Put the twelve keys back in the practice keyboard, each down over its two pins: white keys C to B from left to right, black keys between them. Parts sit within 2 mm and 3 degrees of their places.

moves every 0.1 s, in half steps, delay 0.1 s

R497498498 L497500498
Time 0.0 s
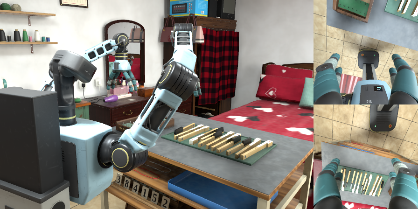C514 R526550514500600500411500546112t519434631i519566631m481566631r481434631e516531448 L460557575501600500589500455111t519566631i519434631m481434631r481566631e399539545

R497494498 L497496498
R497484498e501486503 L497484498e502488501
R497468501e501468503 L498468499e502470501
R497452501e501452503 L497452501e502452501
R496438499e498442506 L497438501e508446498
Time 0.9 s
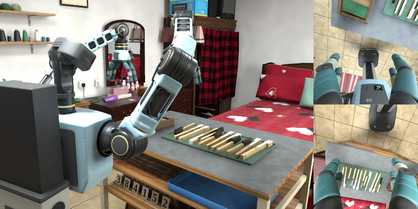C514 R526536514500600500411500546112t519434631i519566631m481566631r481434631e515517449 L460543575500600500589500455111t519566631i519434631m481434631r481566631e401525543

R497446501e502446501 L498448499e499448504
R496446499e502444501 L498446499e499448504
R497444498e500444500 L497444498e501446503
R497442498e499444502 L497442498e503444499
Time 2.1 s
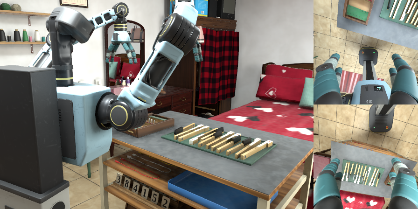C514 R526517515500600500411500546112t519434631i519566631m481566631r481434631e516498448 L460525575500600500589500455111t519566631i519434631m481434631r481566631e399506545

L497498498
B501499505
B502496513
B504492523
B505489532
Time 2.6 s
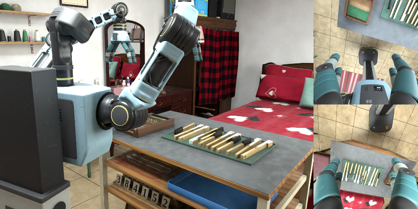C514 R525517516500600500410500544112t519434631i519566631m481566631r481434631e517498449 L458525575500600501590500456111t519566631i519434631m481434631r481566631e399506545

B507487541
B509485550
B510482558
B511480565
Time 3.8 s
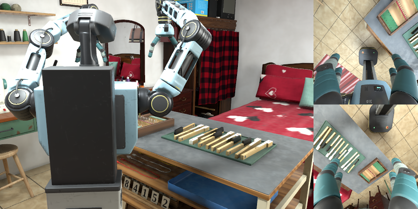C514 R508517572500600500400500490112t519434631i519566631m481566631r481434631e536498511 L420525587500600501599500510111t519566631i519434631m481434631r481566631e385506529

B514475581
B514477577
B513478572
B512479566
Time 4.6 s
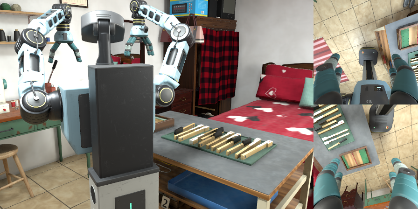C514 R476517604500600500414500450112t519434631i519566631m481566631r481434631e526498561 L389525581500600501586500551111t519566631i519434631m481434631r481566631e382506513

B504492525
B503495515
hold
hold
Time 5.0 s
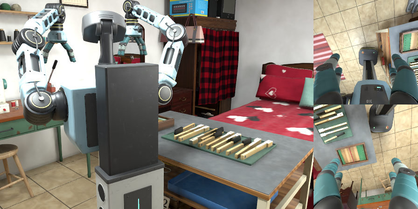C514 R470517607500600500417500444112t519434631i519566631m481566631r481434631e524498566 L385525578500600500583500556111t519566631i519434631m481434631r481566631e382506511

hold
hold
hold
R501500498t500501500i500499500m500499500r500501500
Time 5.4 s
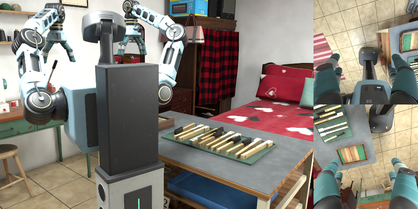C514 R470517607500600500417500444112t519434631i519566631m481566631r481434631e524498566 L385525578500600501583500556111t519566631i519434631m481434631r481566631e382506511

R505506496500496500500t500503501i500496502m500496502r500504502
R513512495500490500500t500510503i500485504m500485504r500515504
R525522493500484500500t500504501i500496501m500496501r500504501
R536530493500478500500t500511502i500482503m500482503r500518503
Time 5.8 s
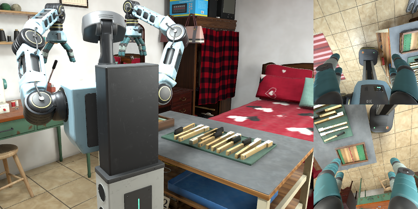C514 R471518607499600500418500443107t519438632i519561633m481561633r481439633e525499566 L385525578500600500583500556111t519566631i519434631m481434631r481566631e382506511

R548540494500472500500t500499498i500503497m500503497r500497497
R556550493500466500500t500499498i500504497m500504497r500496497
R564558491500462500500t500498498i500506497m500506497r500494497
R571562488501458498500t500502499i500500498m500500498r500500498e576552496
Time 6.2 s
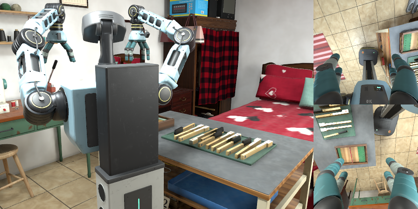C514 R478524606499600500427499431097t519442632i519556633m481556633r481444633e534503567 L385525578500600501583500556111t519566631i519434631m481434631r481566631e382506511

R575564486501454498500t500504499i500497499m500497499r500503499e573552485
R578564486499454497500t500504500i500496500m500496500r500504500e570550476
R578566486498452499500t500505500i500495500m500495500r500505500e566554475
R578568488498454499500t500505500i500495500m500495500r500505500e564558474
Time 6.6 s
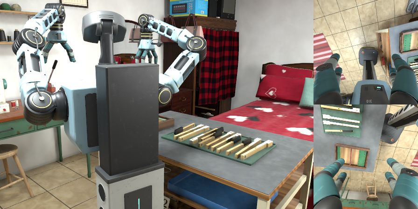C514 R490535605499600501446500416093t519446631i519555631m481555631r481445631e547513565 L385525578500600500583500556111t519566631i519434631m481434631r481566631e382506511

R579572491499452497500t500505500i500496500m500496500r500504500e560562473
R579572494499454497500t500505500i500495500m500495500r500505500e556562468
R579572494499454497500t500505500i500495500m500495500r500505500e550554456
R578570493499454497500t500505500i500495500m500495500r500505500e541536441
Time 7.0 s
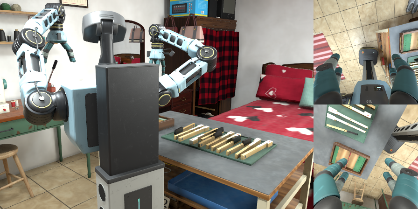C514 R503547604499600500471500404082t519452631i519550631m481550631r481450631e558523561 L385525578500600500583500556111t519566631i519434631m481434631r481566631e382506511

R577570490501452498500t500505500i500495500m500495500r500505500e533518423
R578570488501452498500t500505500i500495500m500495500r500505500e525506415
R578568488501454498500t500504500i500495500m500495500r500505500
R580568490499454497500t500505500i500495500m500495500r500505500
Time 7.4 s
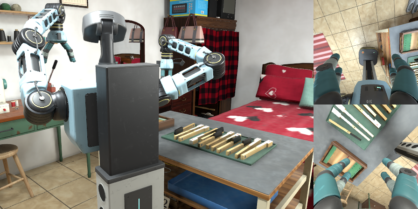C514 R515559604499600500498500400069t519458631i519544631m481544631r481456631e564528550 L385525578500600500583500556111t519566631i519434631m481434631r481566631e382506511

R581566492499454497500t500504500i500495500m500495500r500505500
R579564494499454497500t500505500i500495500m500495500r500505500
R581564492501456498500t500504500i500495500m500495500r500505500
R582564491501456498500t500505500i500495500m500495500r500505500
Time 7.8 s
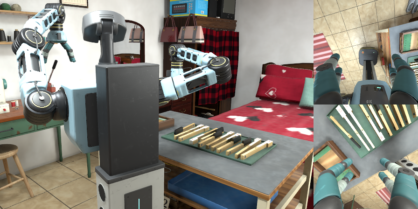C514 R530572603499600499528499404057t519464631i519538631m481538631r481462631e568534537 L385525578500600500583500556111t519566631i519434631m481434631r481566631e382506511

R577562490501458498500t500504500i500495500m500495500r500505500
R572560491501460498500t500505500i500495500m500495500r500505500
R562554492501466498500t500504500i500495500m500495500r500505500
R550546491501470498500t500505500i500495500m500495500r500505500
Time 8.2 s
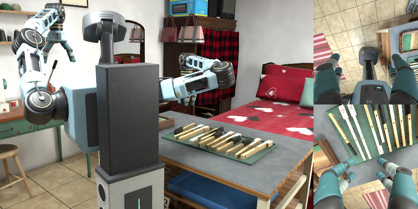C514 R542583602499600499550500414046t519470631i519532631m481532631r481468631e569537530 L385525578500600501583500556111t519566631i519434631m481434631r481566631e382506511

R538534490501478498500t500504500i500495500m500495500r500505500
R530524492501484498500t500504499i500494499m500494499r500506499
R519512494501490498500t500510497i500485496m500485496r500515496
Rt500501500i500499500m500499500r500501500
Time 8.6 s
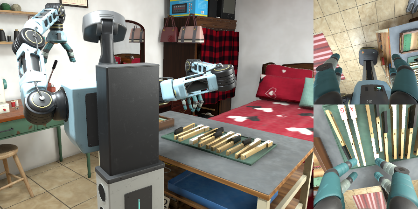C514 R548588601499600499560500420037t519474631i519527631m481527631r481473631e569538527 L385525578500600500583500556111t519566631i519434631m481434631r481566631e382506511

R502500497t500497501i500502501m500502501r500498501
hold
hold
hold
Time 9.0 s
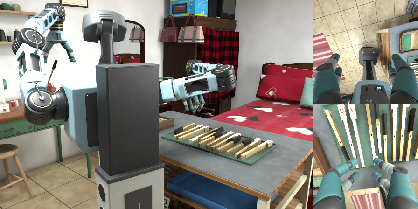C514 R549589601500600500562500422033t519475631i519524631m481524631r481476631e569539527 L385525578500600501583500556111t519566631i519434631m481434631r481566631e382506511

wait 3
R499496494
hold
hold
R499498497
hold
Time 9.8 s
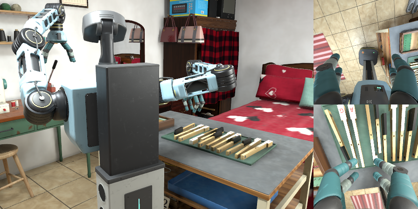C514 R549589601500600500562500422035t519474631i519525631m481525631r481475631e569539527 L385525578500600501583500556111t519566631i519434631m481434631r481566631e382506511

hold
R504514498500498500500t500502499i500496499m500496499r500504499
R511530495500494500500t500506499i500490498m500490498r500510498
R519554494500490500500t500503500i500495499m500495499r500505499
R524570490501488498500t500508498i500488496m500488496r500512496
R528580488501486498500t500501500i500498500m500498500r500502500e502518487
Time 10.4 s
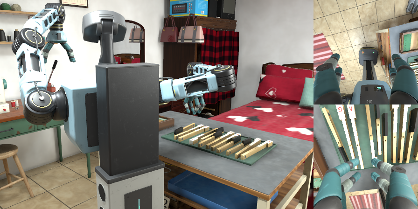C514 R551593600500600499564500423024t519478630i519519630m481519630r481481630e569539526 L385525578500600501583500556111t519566631i519434631m481434631r481566631e382506511

R526580487501484498500t500505499i500492498m500492498r500508498
R526580487502484501500t500499501i500502502m500502502r500498502
R525580488500486500500t500504499i500495499m500495499r500505499
R525572488501488498500t500499501i500501501m500501501r500499501
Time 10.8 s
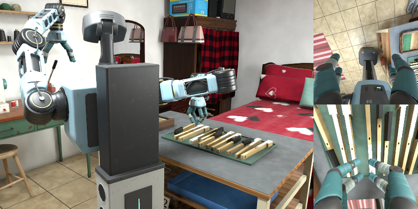C514 R556609599500600499571500430015t519482630i519514629m481514629r481486629e569542524 L385525578500600501583500556111t519566631i519434631m481434631r481566631e382506511

R521558490501490498500t500504499i500494498m500494498r500506498
R513536492t500499501i500506502m500506502r500494502
Rt500499501
hold
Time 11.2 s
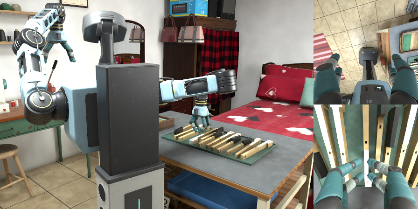C514 R559618598500600499575499433011t519484630i519511629m481512629r481488629e569543524 L385525578500600501583500556111t519566631i519434631m481434631r481566631e382506511

hold
hold
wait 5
R499500497
R499504497
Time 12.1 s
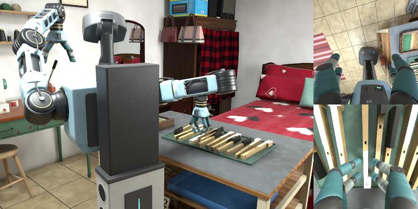C514 R559618598500600500575500434019t519482631i519518631m481518631r481482631e569543524 L385525578500600501583500556111t519566631i519434631m481434631r481566631e382506511

R499508497
R498510496
R498512496e502510501
R498512496
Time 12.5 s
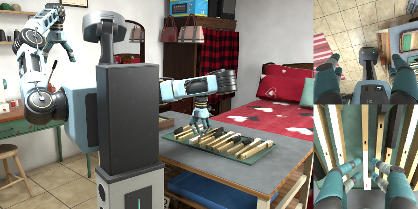C514 R559620597500600500575499434019t519482631i519518631m481518631r481482631e569543525 L385525578500600501583500556111t519566631i519434631m481434631r481566631e382506511

R498514496
R499514497
R499514497
R499512497
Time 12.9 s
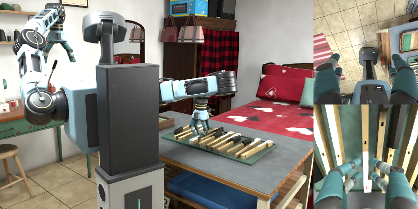C514 R559623597500600500575500434019t519482631i519518631m481518631r481482631e570544525 L385525578500600500583500556111t519566631i519434631m481434631r481566631e382507511

R498512496
R499512497
R499514497
hold
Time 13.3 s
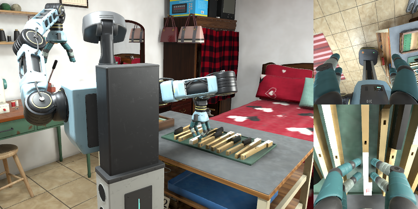C514 R559625597500600500575499434019t519482631i519518631m481518631r481482631e570544526 L385525578500600501583500556111t519566631i519434631m481434631r481566631e382507511

R499506497
hold
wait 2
Rt500504500i500496500m500496500r500504500
hold
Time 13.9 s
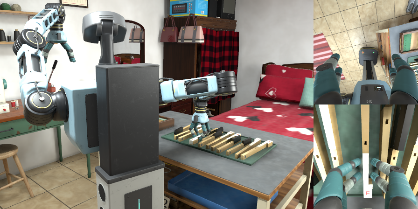C514 R559626597500600500575499434019t519482631i519518631m481518631r481482631e570544526 L385525578500600501583500556111t519566631i519434631m481434631r481566631e382507511

Rt500504500i500496500m500496500r500504500
Rt500504500i500496500m500496500r500504500
Rt500504500i500496500m500496500r500504500
Rt500499500i500501500m500498500r500505500
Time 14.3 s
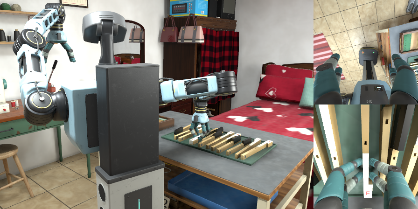C514 R559626597500600500575500434010t519487631i519513631m481513631r481487631e570544526 L385525578500600501583500556111t519566631i519434631m481434631r481566631e382507511

Rt500503498i500495498m500495498r500504498
Rt500508497i500487495m500488495r500511495
Rt500513495i500481491m500481491r500517491
Rt500512495i500481491m500481491r500518491
hold
Rr500517492
hold
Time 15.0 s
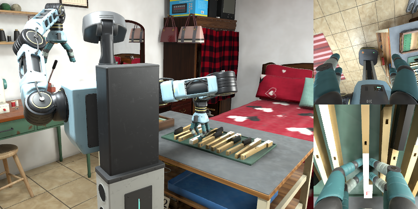C514 R559626597500600500575500434007t519489630i519512631m481512631r481489630e570544526 L385525578500600500583500556111t519566631i519434631m481434631r481566631e382507511

hold
R499480497
R498460499
R494432501
R484414506e497492491
R465406515
